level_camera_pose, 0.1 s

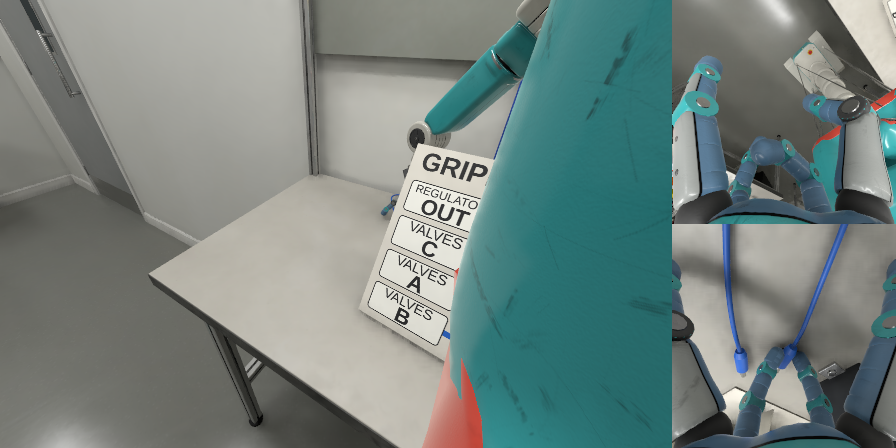R 207 397 556, 4 99 -14, 82 -11 -56, 102, tips 0 -95 109, 95 0 109, 0 21 128, -9 0 124. L -310 -193 56, 0 100 0, 54 0 84, 50, tips 0 32 123, 73 0 123, 0 -32 123, 17 0 79. Base. Head -57 35. Camera 412, 0 58 82, 100 0 0
R552599389504599486582489444102t500500500i500500500m500500500r500500500 L422452264500600500554500584050t500500500i500500500m500500500r500500500 B500500500 E500500

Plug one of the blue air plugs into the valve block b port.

R551600389503599486583490445088t500499499i500500501m500493498r512500494 L422452264500600500554500584049
